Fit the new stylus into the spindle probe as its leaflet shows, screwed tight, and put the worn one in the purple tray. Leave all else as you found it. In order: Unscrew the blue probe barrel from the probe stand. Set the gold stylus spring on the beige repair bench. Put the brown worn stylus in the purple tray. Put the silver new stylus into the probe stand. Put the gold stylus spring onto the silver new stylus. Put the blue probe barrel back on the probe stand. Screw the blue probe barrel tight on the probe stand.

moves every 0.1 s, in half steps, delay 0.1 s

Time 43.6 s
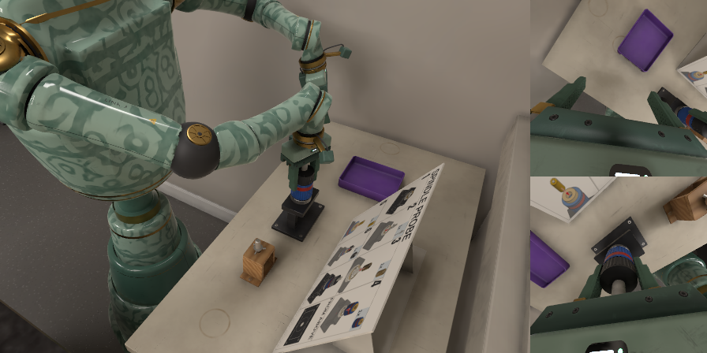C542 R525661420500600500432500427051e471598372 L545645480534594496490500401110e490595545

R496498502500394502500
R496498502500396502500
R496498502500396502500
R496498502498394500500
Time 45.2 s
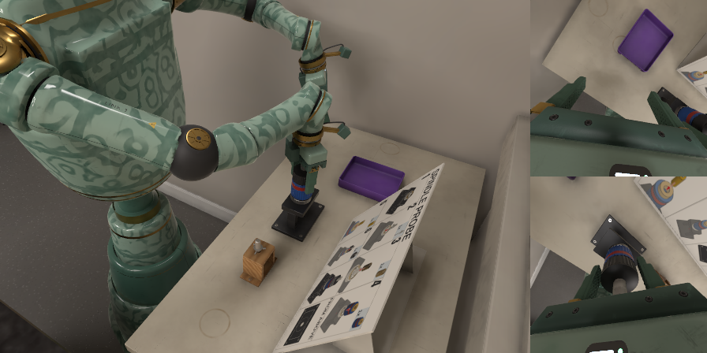C542 R524661421499600500530500404062e471600373 L545645480534594496490500401110e490595545

R500500498500606500500
R498498498500606500500
R498498500500604500500
R498500500500604500500
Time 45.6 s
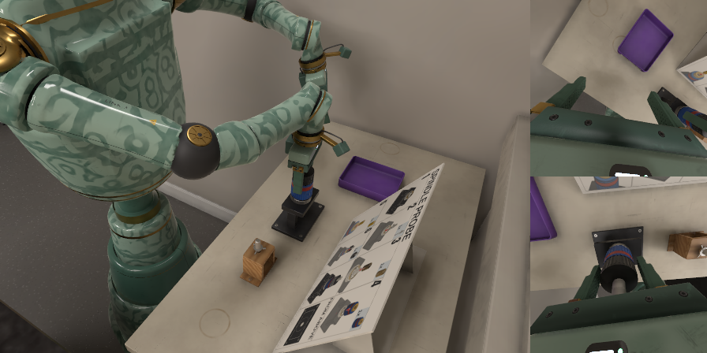C542 R524661421500600500442500418062e472598372 L545645480534594496490500401110e490595545

R498500500500604500500
R500500500500606500500
R500500500500604500500e504488502
R498498500500604502500
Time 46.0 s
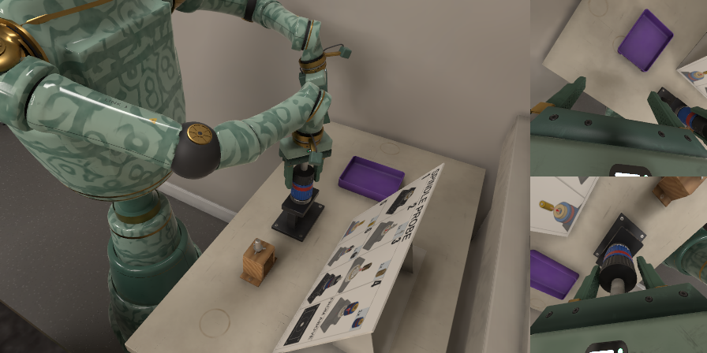C542 R524661421500600500403500476062e472597372 L545645480534594496490500401110e490595545

R498498500500604502500
R498500500500604500500
R500498500500604500500
R500498500500604500500
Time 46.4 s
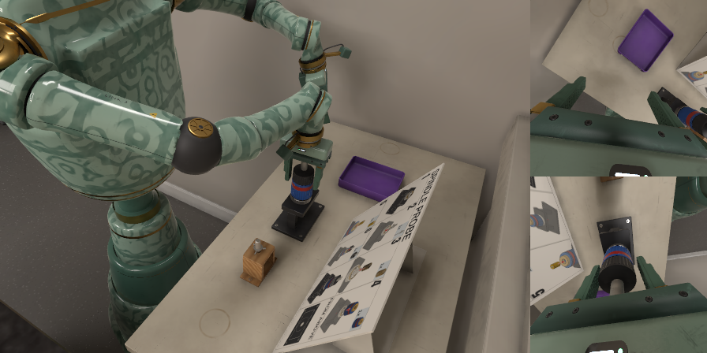C542 R524661421500600500415500553062e472595372 L545645480534594496490500401110e490595545

R498500500500606500500
R498500500500606500500
R500498498500604500500e506486498
R500498500500604500500
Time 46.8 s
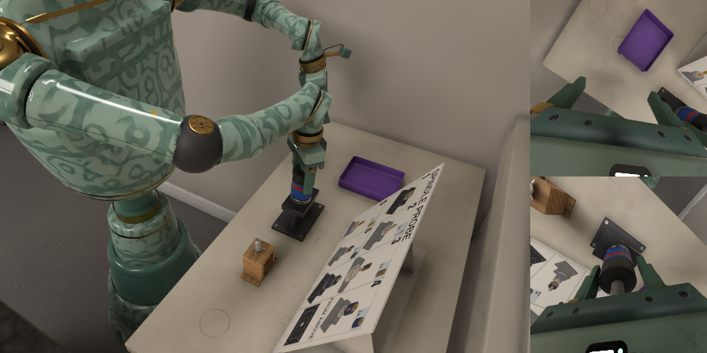C542 R524661421500600500480500598062e473594371 L545645480534594496490500401110e490595545

R498498500500604500500
R498500500500606500500
R500500500500580500500
R500498500500536500500
